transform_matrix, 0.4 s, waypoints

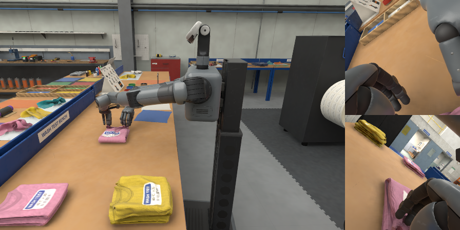R 522 -180 45, 4 34 -94, 13 93 34, 26, tips 17 25 123, 25 68 125, 6 68 124, -14 68 121. L 654 -169 42, -1 0 -100, -35 94 0, 24, tips 17 -26 124, 25 -67 125, 6 -67 125, -14 -68 121. Base. Camera 93 1118 606, 9 -93 -35, -99 -10 1
right matrix: -0.991 0.126 0.043 0.522 0.133 0.932 0.338 -0.180 0.003 0.341 -0.940 0.045; gripper: 0.026; thumb: 0.017 0.025 0.123; index: 0.025 0.068 0.125; middle: 0.006 0.068 0.124; ring: -0.014 0.068 0.121
left matrix: -0.937 -0.348 -0.005 0.654 -0.348 0.937 0.001 -0.169 0.005 0.003 -1.000 0.042; gripper: 0.024; thumb: 0.017 -0.026 0.124; index: 0.025 -0.067 0.125; middle: 0.006 -0.067 0.125; ring: -0.014 -0.068 0.121
base: 0.000 0.000 0.000

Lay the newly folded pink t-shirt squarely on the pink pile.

right matrix: -0.991 0.126 0.042 0.516 0.133 0.932 0.338 -0.188 0.003 0.340 -0.940 0.089; gripper: 0.031; thumb: 0.017 0.023 0.123; index: 0.025 0.071 0.125; middle: 0.006 0.071 0.124; ring: -0.014 0.071 0.121
left matrix: -0.937 -0.348 -0.005 0.654 -0.348 0.937 0.001 -0.174 0.004 0.003 -1.000 0.082; gripper: 0.031; thumb: 0.017 -0.023 0.124; index: 0.025 -0.071 0.125; middle: 0.006 -0.071 0.125; ring: -0.014 -0.071 0.121
